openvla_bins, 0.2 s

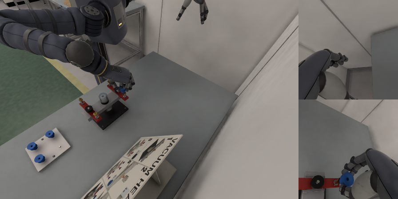R -112 -48 579, -3 62 78, 94 -25 23, 19, tips 15 27 124, 24 61 126, 6 62 126, -10 43 56, -22 42 51. L 201 -389 664, -3 62 79, -97 -20 12, 96, tips 15 12 123, 21 -106 124, 4 -106 125, -13 -107 122, -28 -104 102. Base. Camera 587, 3 -62 -78

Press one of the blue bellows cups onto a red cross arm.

128 128 129 128 128 128 12 128 128 128 128 128 128 128 128 128 128 128 128 128 128 128 128 128 128 128 128 128 255 128 128 128 128 128 128 128 128 128 128 128 128 128 128 128 128 128 128
